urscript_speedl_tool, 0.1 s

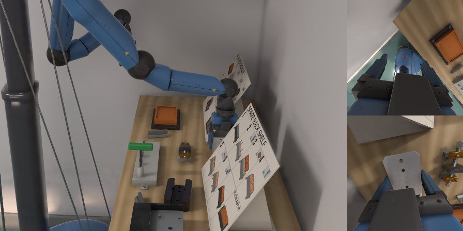R 210 788 1532, 0 100 0, -100 0 -3, 80. L -182 650 2016, 11 99 8, 59 0 -81, 94. Base. Camera 1700, 1 40 92, 100 -4 0

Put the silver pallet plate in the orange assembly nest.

speedl(in_tool([0.005, 0.081, -0.083, 0.00, 0.00, 0.00]), a=5) # right
rq_move(66) # right
speedl(in_tool([0.000, 0.000, 0.000, 0.00, 0.00, 0.00]), a=5) # left
rq_move(0) # left
set_base([0.000, 0.000, 0.00])
